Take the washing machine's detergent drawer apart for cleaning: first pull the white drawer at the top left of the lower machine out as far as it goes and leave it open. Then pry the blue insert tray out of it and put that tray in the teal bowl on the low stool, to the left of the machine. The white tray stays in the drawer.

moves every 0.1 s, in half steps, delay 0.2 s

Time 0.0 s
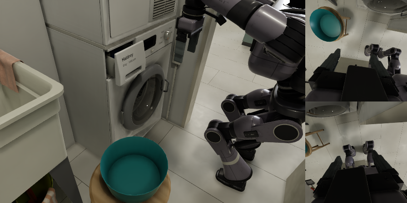C540 R594578509500600500555500584094e632549565 L536584411500600499555501584094e582544358

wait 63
L498500501500498500500
L495500503502496500500
L492502508502492500500
L487502511502488500495
L482502514504484501500
L479502518506480501491
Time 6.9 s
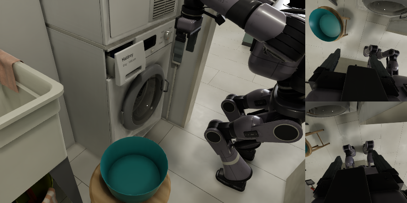C540 R594578509500600500555500584094e632549565 L534584412500600500551500586094e582543359

L474504523508474502500
L469504528508470502487
L465504529508468502500
L462504530508466502496
L462504532510464502500
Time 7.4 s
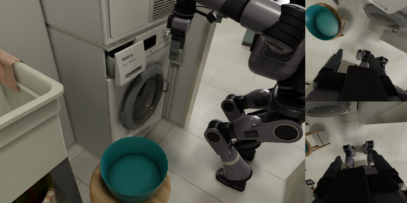C540 R594578509500600500555500584094e632549565 L528585418498600506531495595081e579539363

L462506532510464502495
L462504532510466502500
L462504530510466502496
L460504530509464504500
L460506530507464504496
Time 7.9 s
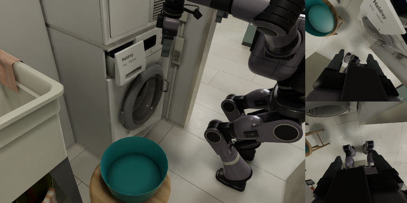C540 R594578509500600500555500584094e632549565 L518586426494599512500488599068e575533370

L462506530508466502500
L462506530510466502495
L461506528510464502500
L461504528510464502496
L462504530510466502500
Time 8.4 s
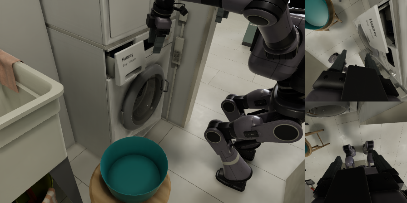C540 R594578509500600500555500584094e632549565 L507588435487598517466479592059e570529380

L462504530509466504496
L462504530507464504500
L463504528508464502496
L463504526510468502500
L466504525510470502497e482510523
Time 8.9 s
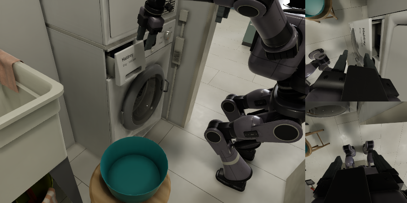C540 R594578509500600500555500584094e632549565 L498589442480596519441473576047e566528387

L470502524508472502500e481516518
L475504519506476501500e482516514
L480502514503482503500e487508513
L485502511503486503500
L488500507502490500500
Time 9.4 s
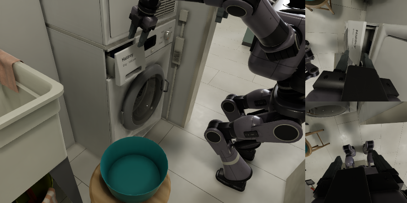C540 R594578509500600500555500584094e632549565 L490590448474595519425468557044e562530394

L493502504502494500497
L497500503500498500497
L500500500500500500497
L500500500500500500497
L500500500500500500497
